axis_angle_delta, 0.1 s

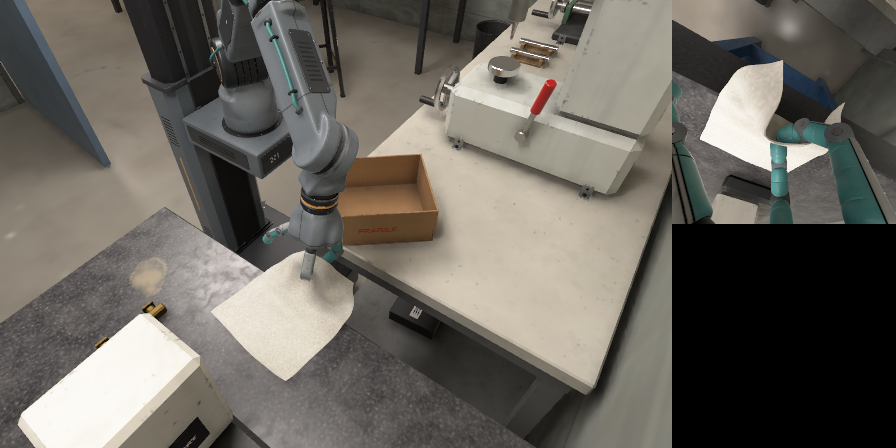R 536 -324 143, -1 -22 -97, 100 -2 -1, 66, tips 0 -109 129, 7 -3 131, -6 -3 131. Camera 866 -655 771, -43 53 -73, 80 60 -3

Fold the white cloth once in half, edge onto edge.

position: 0.0 -2.3 0.3; rotation: 0.99 -0.05 0.10 7.3; gripper: 6.8; thumb: 0.0 0.0 0.0; index: -1.4 -0.1 -0.9; middle: 1.4 -0.1 -1.0
